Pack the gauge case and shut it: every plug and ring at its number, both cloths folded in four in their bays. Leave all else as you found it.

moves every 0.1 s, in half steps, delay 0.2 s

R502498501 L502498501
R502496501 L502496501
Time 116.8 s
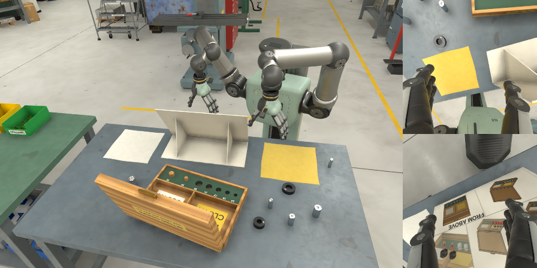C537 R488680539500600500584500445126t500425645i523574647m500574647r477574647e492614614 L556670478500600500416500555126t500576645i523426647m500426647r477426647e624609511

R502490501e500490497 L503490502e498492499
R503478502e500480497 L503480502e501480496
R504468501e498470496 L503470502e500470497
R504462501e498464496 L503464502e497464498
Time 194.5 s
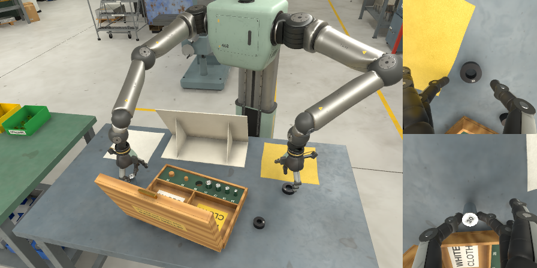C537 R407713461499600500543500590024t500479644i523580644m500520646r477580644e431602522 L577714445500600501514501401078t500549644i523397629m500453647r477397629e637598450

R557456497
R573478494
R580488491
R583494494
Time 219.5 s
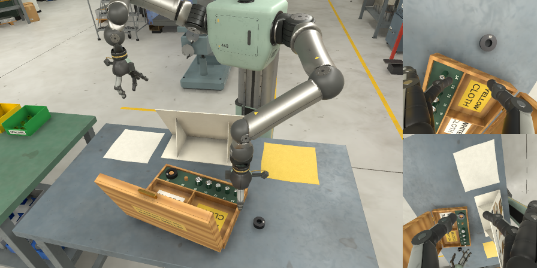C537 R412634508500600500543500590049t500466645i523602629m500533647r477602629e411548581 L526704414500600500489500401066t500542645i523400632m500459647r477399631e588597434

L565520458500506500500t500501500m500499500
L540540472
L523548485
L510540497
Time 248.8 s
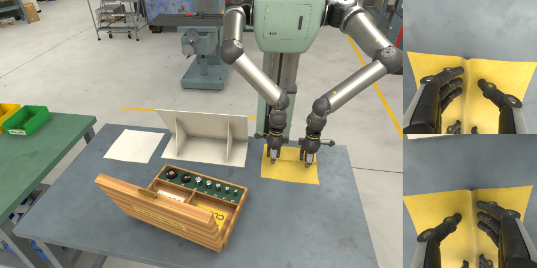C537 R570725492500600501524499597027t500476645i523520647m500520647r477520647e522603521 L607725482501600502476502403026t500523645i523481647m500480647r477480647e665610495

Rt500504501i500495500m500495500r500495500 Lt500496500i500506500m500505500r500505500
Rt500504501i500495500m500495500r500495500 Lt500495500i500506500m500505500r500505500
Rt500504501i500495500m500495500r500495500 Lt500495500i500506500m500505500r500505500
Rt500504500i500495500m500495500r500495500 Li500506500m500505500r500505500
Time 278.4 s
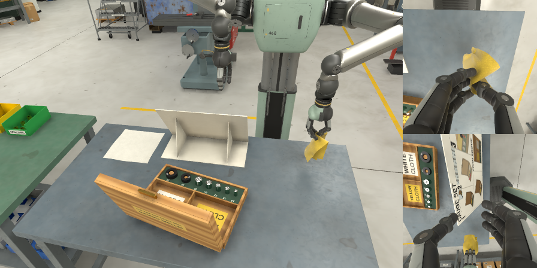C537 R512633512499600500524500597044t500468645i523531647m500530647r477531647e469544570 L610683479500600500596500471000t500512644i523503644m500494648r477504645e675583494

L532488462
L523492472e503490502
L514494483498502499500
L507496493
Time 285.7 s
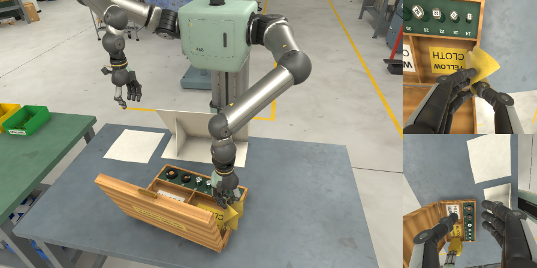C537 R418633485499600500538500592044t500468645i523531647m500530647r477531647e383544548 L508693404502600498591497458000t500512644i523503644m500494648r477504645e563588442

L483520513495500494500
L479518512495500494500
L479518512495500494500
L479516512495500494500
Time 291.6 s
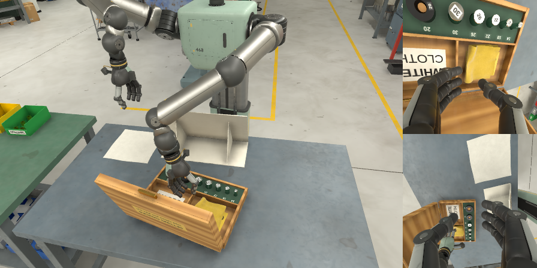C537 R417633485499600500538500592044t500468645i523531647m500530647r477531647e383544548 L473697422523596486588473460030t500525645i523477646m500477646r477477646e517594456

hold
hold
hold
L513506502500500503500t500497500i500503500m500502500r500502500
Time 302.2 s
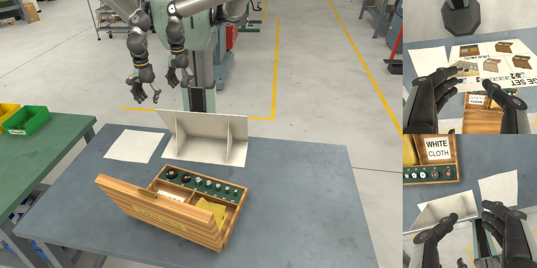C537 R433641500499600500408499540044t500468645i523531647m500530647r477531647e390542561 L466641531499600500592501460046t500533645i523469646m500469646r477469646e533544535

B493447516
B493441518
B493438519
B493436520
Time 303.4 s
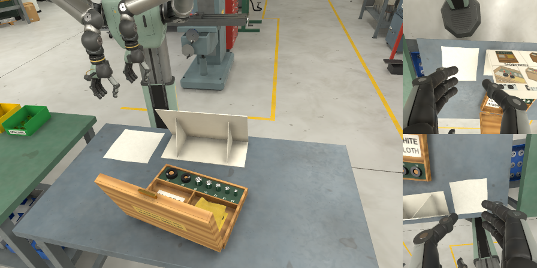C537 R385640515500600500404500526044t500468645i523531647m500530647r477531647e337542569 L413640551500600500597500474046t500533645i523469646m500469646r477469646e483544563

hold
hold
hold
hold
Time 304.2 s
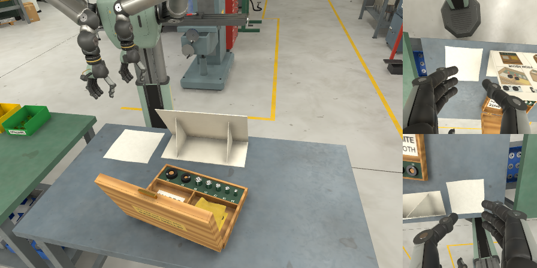C537 R381640516500600500403500525044t500468645i523531647m500530647r477531647e331542569 L409641552500600500597500476046t500533645i523469646m500469646r477469646e477544566

hold
R504520501 L499520502
R507544500 L494544501
R508566499 L490566500
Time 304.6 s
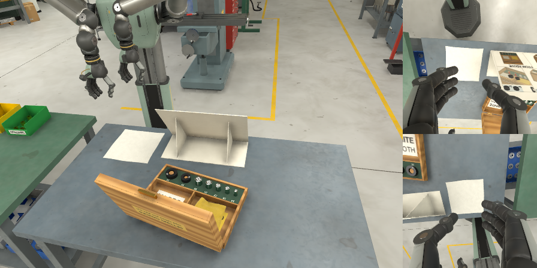C537 R381640516500600500403500525044t500468645i523531647m500530647r477531647e331543568 L408641552500600500597500476046t500533645i523469646m500469646r477469646e476545565

R510578497 L487580501
R510586497499500502500 L486586502500500503500e477552471
R510586497 L488584503e479550475
R511586498 L489582502e478554476
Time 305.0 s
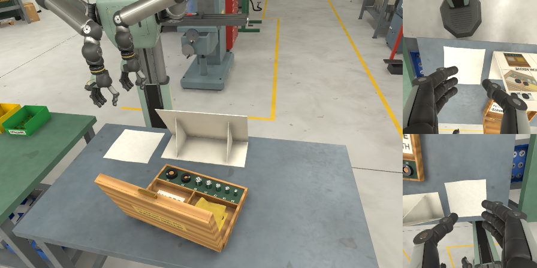C537 R383653516500600500403500525044t500468645i523531647m500530647r477531647e333550565 L407654552500600500597500476046t500533645i523469646m500469646r477469646e473552560

R512586501500500500500e519576477 L489584502e476560478
R510584500e520578480 L487584501e477560481
R510588500499500502500e520584482 L486590499499498502500e474564481
R510586500e522584486 L484588498e474564484
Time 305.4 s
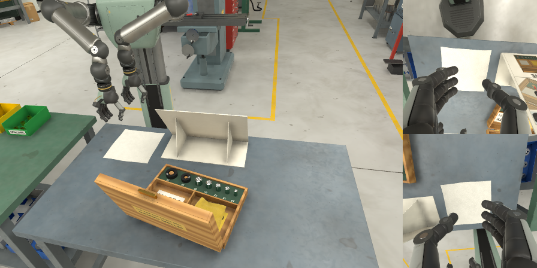C537 R385672514499600500403499524044t500468645i523531647m500530647r477531647e337563560 L404673552499600501597501476046t500533645i523469646m500469646r477469646e468563555

R510586503 L484584501500500503500e474562488
R509584501500498500500e525578496 L486584502
R509582501e527582500 L490582500
R508586503e526586504 L494582501
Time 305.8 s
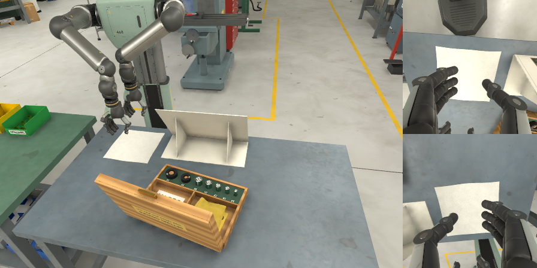C537 R388692514498600500403498524044t500468645i523531647m500530647r477531647e342579557 L401692551498600501597502476046t500533645i523469646m500469646r477469646e462577552

R505586504e527586510 L496584502e490576500
R503582502e529580514 L498580503e501584506
R500570500e528572515 L502568501e500568507
R500552503e523558516 L503550502e504552508
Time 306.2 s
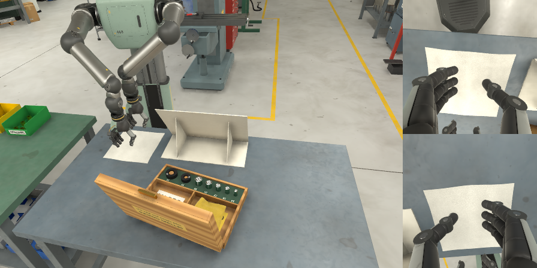C537 R389711514498600501403498523044t500468645i523531647m500530647r477531647e347597558 L399711551498600501597502476046t500533645i523469646m500469646r477469646e457591551

R498534503e518542513 L502534501e509544509
R498514503e511522508 L500516500e508528506
R498504503e508510503
Re506504502 L499498502
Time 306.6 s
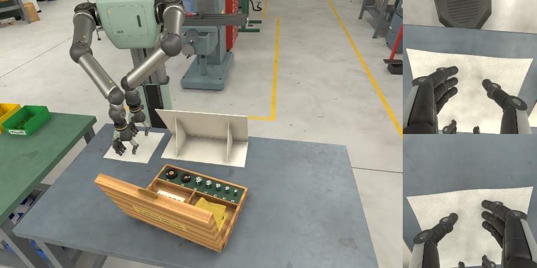C537 R389724513498600501403498524044t500468645i523531647m500530647r477531647e351610561 L400724551498600501597503476046t500533645i523469646m500469646r477469646e459605553

hold
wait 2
R498496503
hold
hold
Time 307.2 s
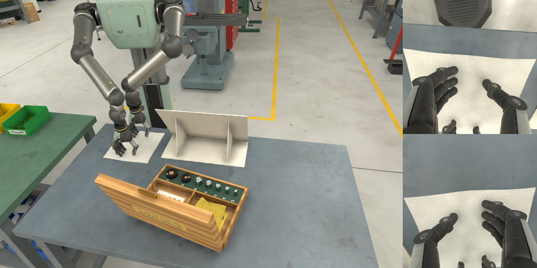C537 R389724513498600500403498524044t500468645i523531647m500530647r477531647e351610561 L400724551498600501597503476046t500533645i523469646m500469646r477469646e459605553

R498498503
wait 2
R499500504 L499500502
R499504504 L499504502
R498508503 L500508503
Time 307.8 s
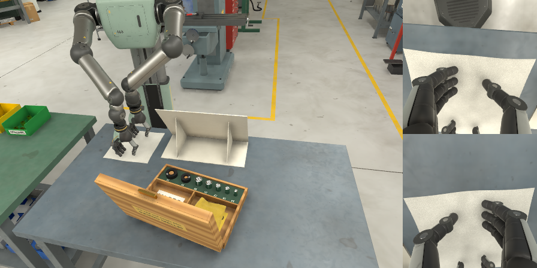C537 R389724513498600500403498524044t500468645i523531647m500530647r477531647e351609561 L400724551498600501597503476046t500533645i523469646m500469646r477469646e459605553

R498508503 L500508503
R498508503 L499508502
L499508502
R498506503t500498500m500501500
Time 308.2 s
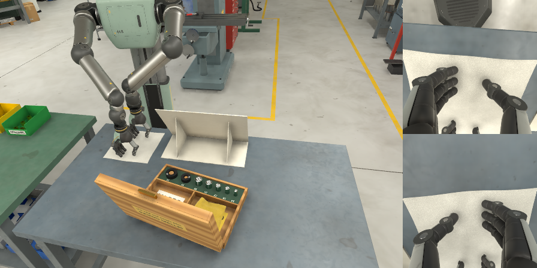C537 R389725513498600500403498523044t500469645i523531647m500530647r477531647e351610561 L400725551498600501597502476046t500533645i523469646m500469646r477469646e458606553

L499506502
hold
hold
R496504505t500502501i500496500m500496500r500496500 L500504503t500497500i500503500m500503500r500503500
Rt500504501i500495500m500495500r500495500 Lt500496500i500504500m500504500r500505500
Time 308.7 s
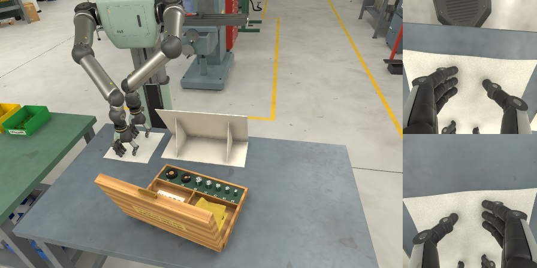C537 R389725513498600500403498523044t500469644i523531647m500530647r477531647e352611561 L400725551498600501597502476046t500533644i523469646m500469646r477469646e458606553

Ri500494500m500495500r500495500 Li500504500m500504500
Rt500505500i500494500m500495500r500495500 Lt500496500i500504500m500504500r500505500
Rt500505500i500495500m500495500r500495500 Li500504500m500504500r500504500
R495504504t500505500i500494500m500495500r500495500 Lt500496500i500504500m500504500r500504500
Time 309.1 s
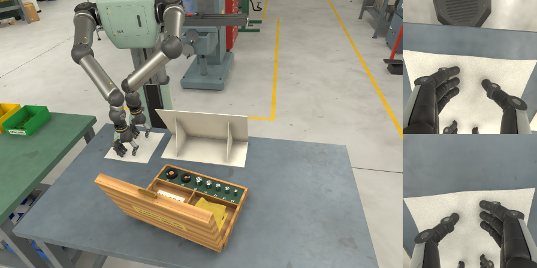C537 R389725513499600500403499523037t500471645i523526647m500526647r477526647e351610561 L400725551498600501597502476041t500531644i523473646m500473646r477473646e458606553

Rt500505500i500494500m500495500r500495500 Li500504500m500504500r500504500
Rt500505500i500494500m500495500r500495500 L498504503t500496500i500504500m500504500r500504500
Rt500505500i500494500m500495500r500495500 Li500504500m500504500r500504500
Rt500504500i500494500m500495500r500495500 Lt500496500i500504500m500504500r500504500
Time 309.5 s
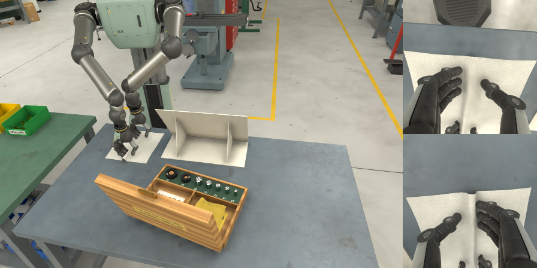C537 R389725513499600500403499524027t500476645i523519647m500520647r477520647e351610561 L400725551498600501597502476034t500529644i523478646m500478646r477478646e458606553

R496506505t500504500i500495500m500495500r500495500 Li500504500m500504500r500504500
Rt500504501i500495500m500495500r500495500 Lt500496500i500504500m500504500r500504500
R495504506t500504501i500495500m500495500r500495500 Li500504500m500504500r500504500
Rt500504500i500495500m500495500r500495500 Lt500496500i500504500m500504500r500504500
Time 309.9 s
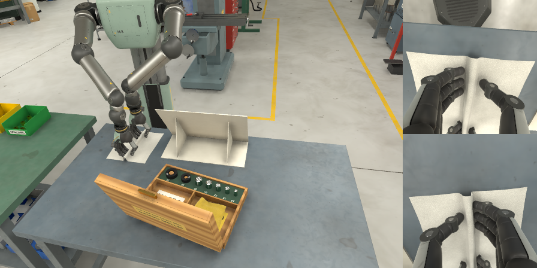C537 R389725513498600500403498524016t500480644i523512647m500514647r477514647e351611561 L400725551498600501597502476026t500527644i523482646m500483646r477482646e458606553

Rt500504500i500495500m500495500r500495500 L498506503i500504500m500504500r500504500
R495506504t500504500i500495500m500495500r500495500 Li500504500m500504500r500504500
Rt500504501i500495500m500495500r500495500 Lt500497500i500504500m500504500r500504500
Rt500504501i500495500m500495500r500495500 Lt500497501i500504500m500504500r500504500
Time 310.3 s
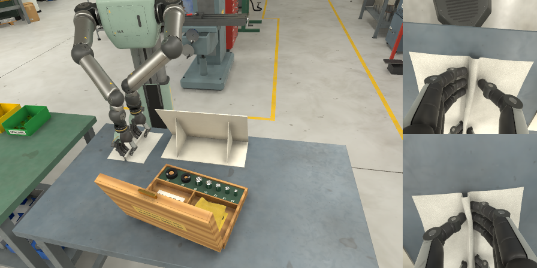C537 R389725513498600500403498524005t500485644i523507647m500508647r477509647e351610561 L400725551498600501597502476019t500524644i523487646m500487646r477487646e458606553

Rt500504500i500496500m500495500r500495500 Lt500497501i500504500m500504500r500504500
R496506505t500501500i500499500m500497500r500497500 Lt500497501i500504501m500504501r500504501
Rt500504498i500498499m500496498r500498499 Lt500496500i500504500m500504500r500504500
Rt500508497i500496499m500494498r500497499 Li500505500m500505500r500505500
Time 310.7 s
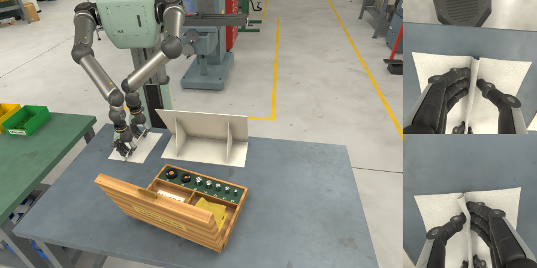C537 R389725513498600500403498524000t500488645i523501647m500505647r477503647e351610561 L400725551498600500597502476011t500521644i523492647m500492647r477492646e458606553

Rt500509496i500496498r500497498 L500506503t500496500i500505500m500505500r500505500
Rt500509497m500494498 Li500505500m500505500r500504500
Lt500497501r500503500
Lt500497501
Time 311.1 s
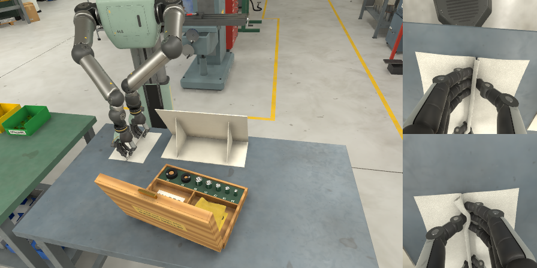C537 R389725513498600500403498524000t500488645i523498645m500505647r477500645e351610561 L399725551498600501597502476002t500517644i523497646m500498646r477498646e458606553

Lt500496500
Lt500498500
Lt500497499i500502500m500503499r500501500
Lt500494498i500503499m500505498r500503499
Lt500492497i500504498m500506498r500504498
R496504505t500509496 L499506504
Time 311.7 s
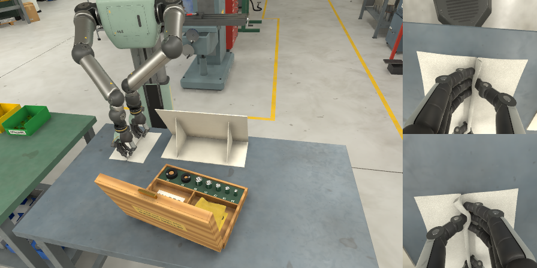C537 R389725513498600500403498524000t500489645i523498645m500506647r477500645e352610561 L400725551498600501597502476000t500515645i523501646m500498647r477500646e458606553

Rm500493497 L499504504t500492497
hold
hold
hold
hold
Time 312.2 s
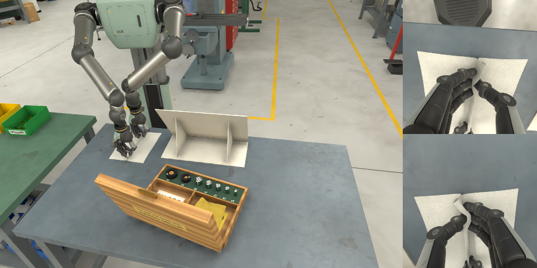C537 R389725513498600500403498523000t500489645i523498645m500506647r477500645e351610561 L400725551498600501597502476000t500515645i523504645m500498647r477502645e458606553

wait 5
R496496505500502503500 L499498504
R496488505 L499490504
R498480503 L500482503
R498474503 L500476503m500507497
R498470506 L500470503
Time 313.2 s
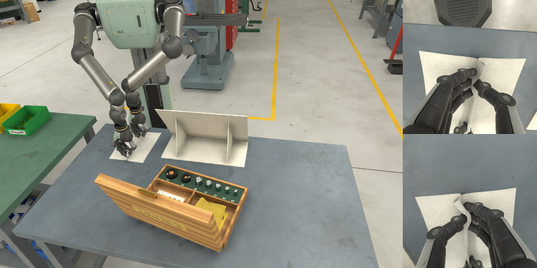C537 R389724513497600500403497524000t500489645i523497645m500506647r477500645e351610561 L399724551498600501597503476000t500514644i523504645m500497648r477502645e459606553

R498466506 L499466502
R498462503 L499462502
R499458502 L500460500
R499456502 L499458502
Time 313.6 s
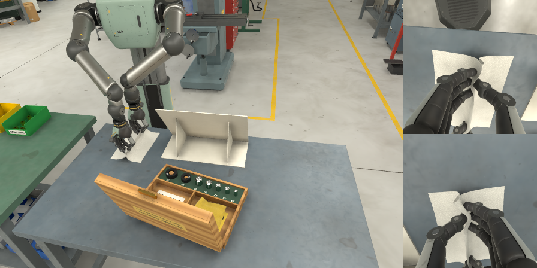C537 R389717514497600500403497524000t500489645i523497645m500506647r477500645e348605559 L399717551497600501597503476000t500514644i523504645m500497648r477503645e460602553

R500456503 L498458503
R500458503 L499456502r500501500e502470497
R499458502 L499458502e502468497
R498460503 L500460500
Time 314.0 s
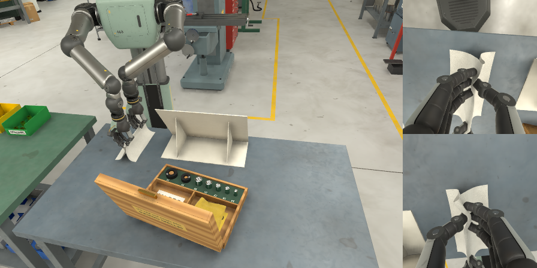C537 R389707514497600500403497524000t500489645i523497645m500506647r477500645e344597557 L399707551497600501597503476000t500514644i523504645m500497648r477503645e463595552

R499462504 L499462502
R499466504 L499464502t500492497
R500470503500502500500 L500470500
R493476503500506500500 L500476500500506500500
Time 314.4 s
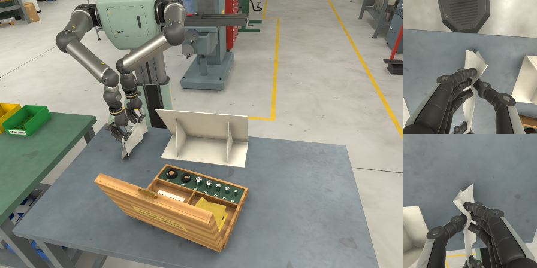C537 R389700514497600500403497524000t500489645i523497645m500506647r477500645e342593557 L399700550497600501597503476000t500514644i523504645m500497648r477503645e464590552

R486480502500512500500 L501480498500512500500
R479486502500518500500 L504486495500518500500r500501500
R475490504500522500500 L504490491500522500500
R468492504500528500500 L504492488500528500500
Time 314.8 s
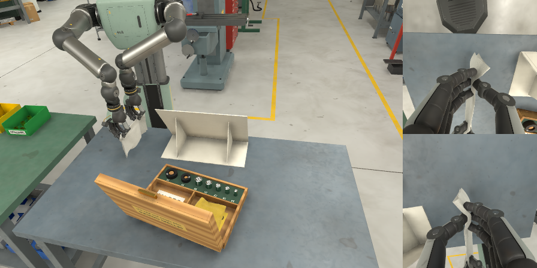C537 R387695514497600500405497531000t500490645i523497645m500506647r477500645e339590557 L400695550497600501595503470000t500513644i523504645m500497648r477504645e465587552

R465494504500532500500 L503494485500532500500
R465494507500532500500 L503496485500534500500
R467496508500534500500 L504498484500534500500e493486500
R467498508500534500500 L503500482500532500500e488486499
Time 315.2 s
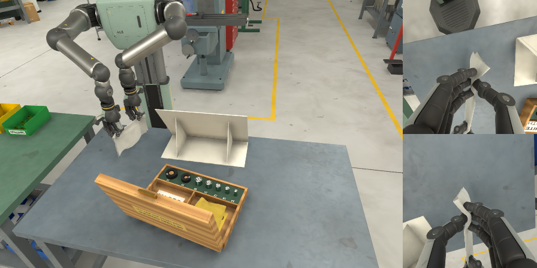C537 R381694514497600501414497550000t500490645i523497645m500506647r477500645e333590557 L401694546498600502587503450000t500513644i523504645m500497648r477504645e465584552

R469498509500532500500 L501498481500532500500
R469498509500532500500 L502500480498532499500
R472500512500534500500 L502500480500534500500
R472498512500534500500e475502504 L501498478500534500500
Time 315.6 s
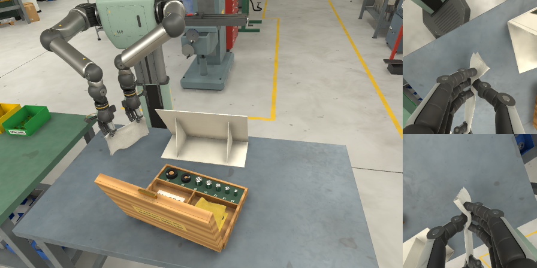C537 R373693516498600502431497572000t500490645i523497645m500506647r477500645e323591558 L401694541498600502570503428000t500513644i523504645m500497648r477504645e463581552

R472500512500532500500e479490505 L499498477499534502500
R473498513500532500500e479492505 L498498476499532502500
R475498514500534500500 L496498475500532500500
R476500517500534500500 L495498476500532500500
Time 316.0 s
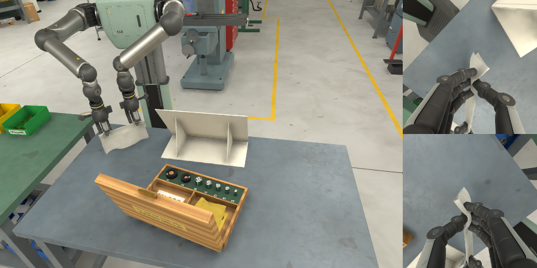C537 R368693517498600502448497586000t500490644i523497645m500506647r477500645e318590559 L401694536498600503552503415000t500513644i523504645m500497648r477504645e461579552

R478496514500532500500 L494494474498532499500
R479498515500532500500 L495496472498534499500
R481498516500532500500 L493498473500532500500
R484500516500530500500e485498504 L492500474499530502500
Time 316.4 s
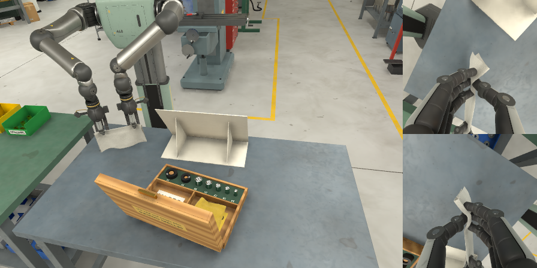C537 R363693520499600502471497596000t500490644i523497645m500506647r477500645e312591560 L400694530500600503529503404000t500513644i523504645m500497648r477504645e457577551

R485502514500528500500e492488501 L492502480499528502500
R489502512500524500500 L493502483500522500500
R492502511500520500500 L493502485500518500500e480510500
R493506510500514500500 L495506489500514500500e488520499
